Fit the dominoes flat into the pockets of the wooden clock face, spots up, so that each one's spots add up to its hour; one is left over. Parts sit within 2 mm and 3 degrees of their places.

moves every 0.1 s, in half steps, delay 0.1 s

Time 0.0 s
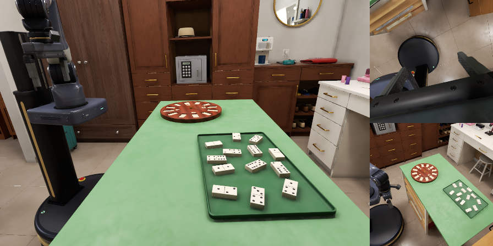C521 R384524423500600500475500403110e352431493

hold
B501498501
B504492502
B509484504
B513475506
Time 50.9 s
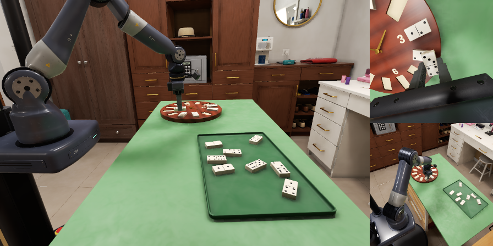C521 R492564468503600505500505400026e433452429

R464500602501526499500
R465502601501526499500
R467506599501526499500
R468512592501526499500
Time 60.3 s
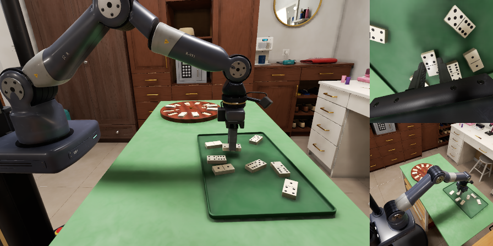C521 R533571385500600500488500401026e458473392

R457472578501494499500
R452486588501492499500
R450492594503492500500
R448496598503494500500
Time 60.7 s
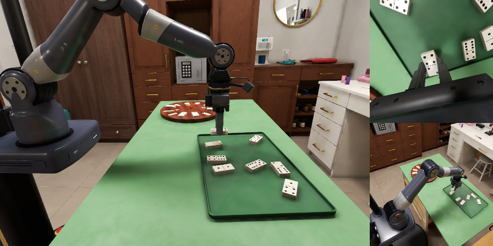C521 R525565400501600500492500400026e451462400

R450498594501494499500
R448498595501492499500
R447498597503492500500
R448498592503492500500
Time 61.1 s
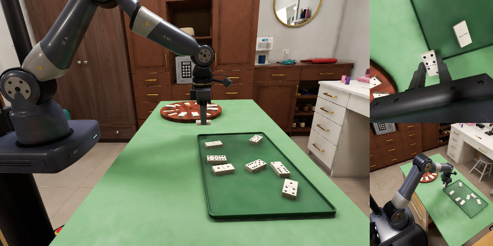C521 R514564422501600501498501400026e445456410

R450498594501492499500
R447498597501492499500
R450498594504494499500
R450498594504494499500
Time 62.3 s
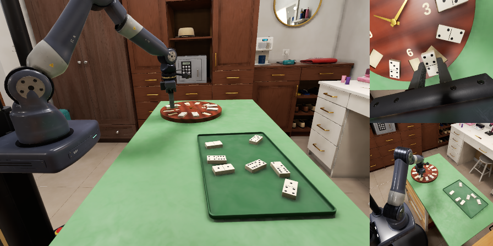C521 R482566483503600504514504401026e429453439

R479508538503496500500
R489502517
hold
hold
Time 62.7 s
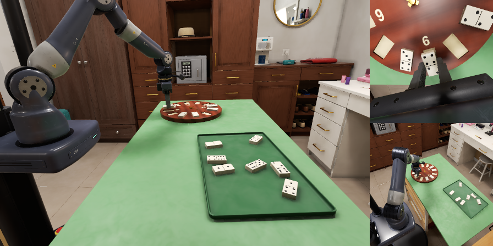C521 R477569493503600506517505402026e427456444

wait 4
R499500496
hold
R500498497
hold
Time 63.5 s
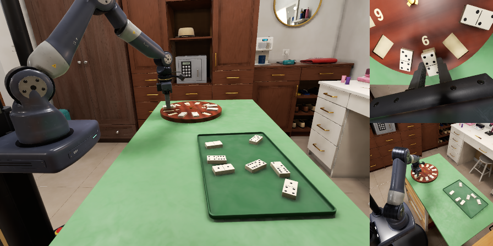C521 R477569492503600506517505402026e427456444

hold
R500504500
R500512500501502499500
R500514500
R499512499
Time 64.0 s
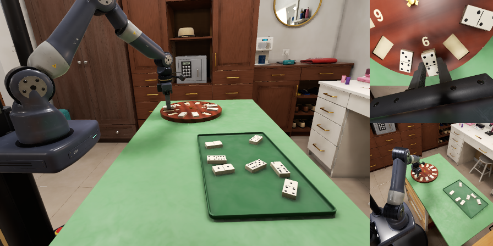C521 R477570493503600506516506401026e428456444

R496508496499500501500
R494504492496500501500
R497500494494500503500
R497502497490500504500
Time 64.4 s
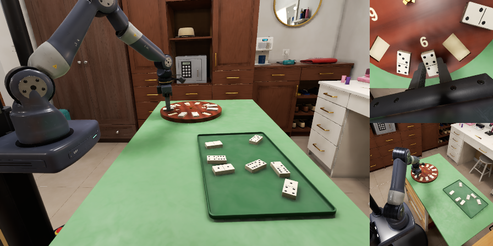C521 R477572492503600505516504401026e429457445

R499504499
R500504500494500503500
hold
hold
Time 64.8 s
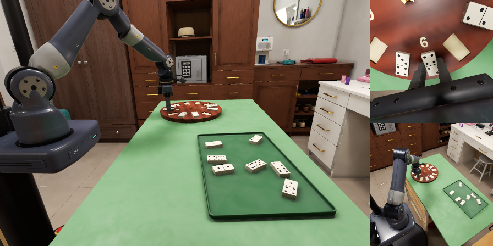C521 R477573492500600500516500401026e430460447

hold
R499498499500500500515
R499498499500500500509
hold
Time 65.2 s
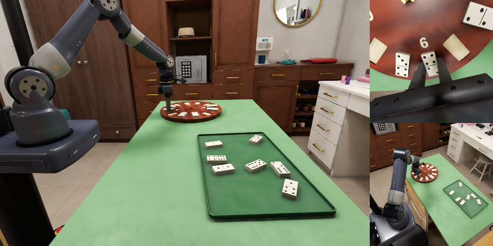C521 R477573492500600499516499401034e430460447

hold
R499492499
R499482499
R504474487
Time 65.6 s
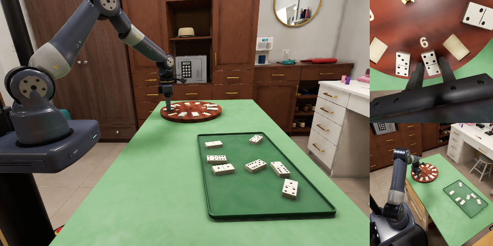C521 R477571492500600499516499401035e429459447

R511470469
R517474443
R525480421
R530488404499500499505
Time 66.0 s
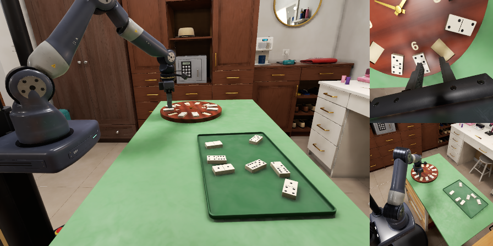C521 R481566481500600500516500401035e429454439

R535494397
R536496395501498499500
R536498392500498500497
R535498394
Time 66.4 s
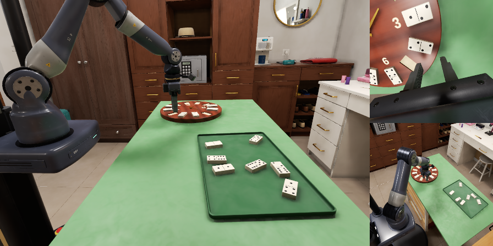C521 R488566462501600500517500401039e431451431

R535500394
R536498392
R536498392
R535498391500498500500
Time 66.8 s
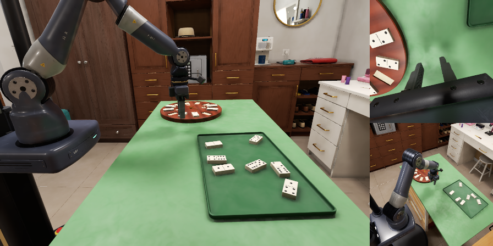C521 R496566439500600500517500401037e435450420

R536500392
R535498397
R533498395
R533498395
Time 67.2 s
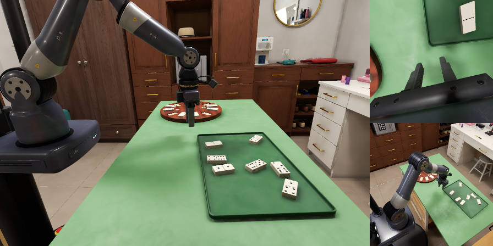C521 R504566416500600500518500402037e439451409

R536498395
R536498395
R536498395500498497500
R535502394
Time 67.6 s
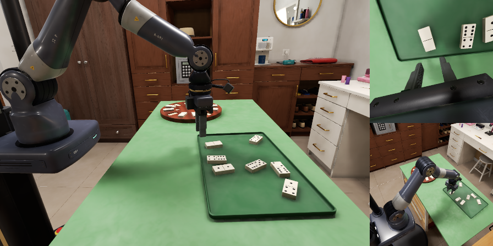C521 R512565393500600500518500402037e444455398

R536506392
R533512401
R531518409
R522518426
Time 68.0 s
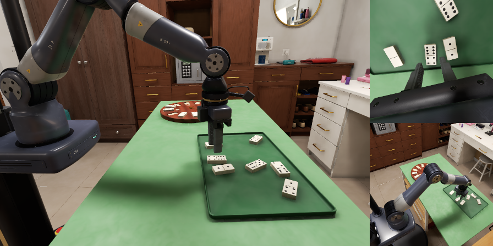C521 R520568371501600501519500402037e449461387

R517514446
R510506470
R501502487
hold
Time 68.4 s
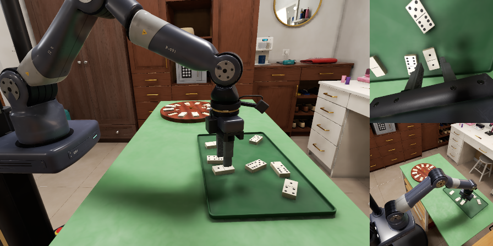C521 R523570361501600500518500402037e452468380

R499498501
hold
R499504501500498500500
R499518501500498503500
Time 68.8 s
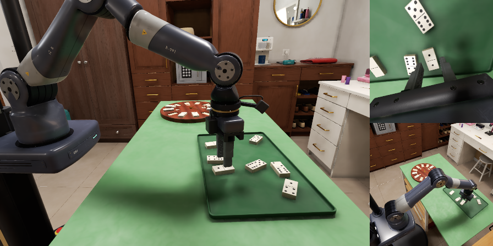C521 R523570361501600500519500402037e452468380

R499524501
R499522501
R497518500
R497512500
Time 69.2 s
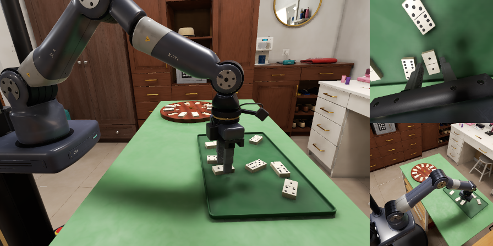C521 R523575361499600500519500402037e454470380

hold
R499500501
R499500501500500500485
hold
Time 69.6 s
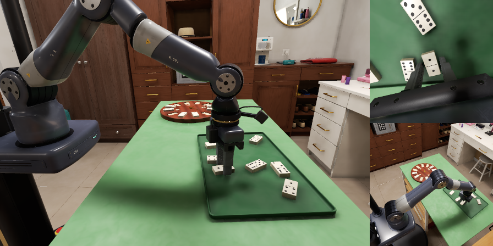C521 R523577361500600500519500402037e455471380

hold
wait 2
R499498499499500499493
R499498499499500499504
R497498500500500500500
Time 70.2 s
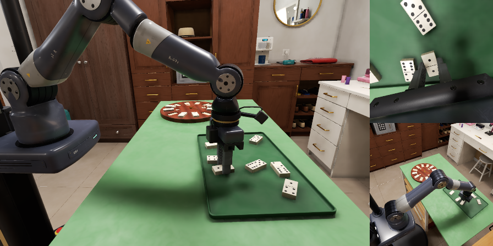C521 R523577361500600500519500402026e455471380

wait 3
R500498500
R500496500
R499484501
R499468504
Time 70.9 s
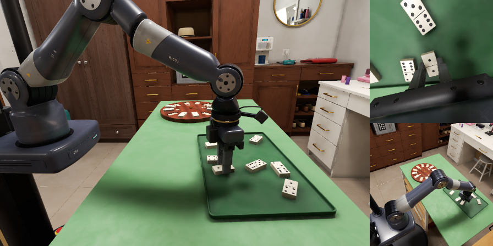C521 R523577361500600500519500402026e455471380

R499454521500504500500
R499448544500512500500
R498458571501518501500
R499474589503524500500
